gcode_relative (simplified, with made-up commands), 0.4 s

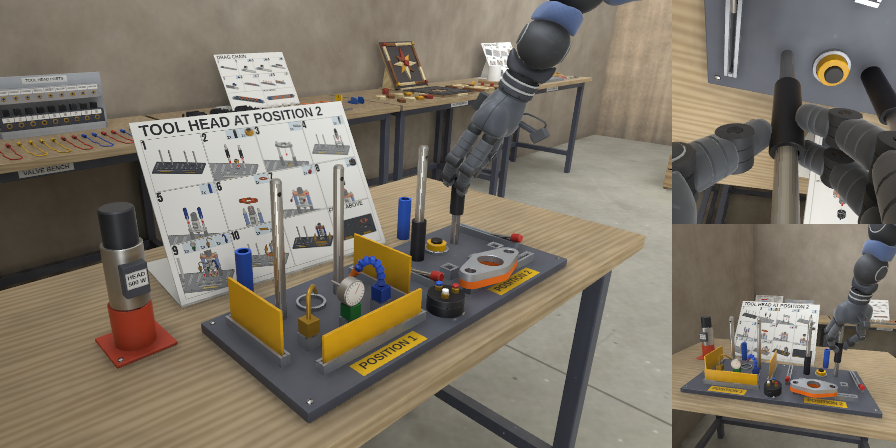R 852 -382 945, 40 16 -90, -35 94 1, 15, tips 0 -20 176, 15 18 178, -15 19 178. Base. Camera 180 291 1213, 80 -48 -36, -51 -86 0

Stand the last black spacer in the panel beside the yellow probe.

G91 G1 X-0.2 Y-1.2 Z-55.1 A0.0 B0.0 C0.0 S0.2
M100 (thumb) 0.0 0.3 -0.1
M100 (index) 0.0 0.0 0.1
M100 (middle) 0.0 -1.0 -0.8
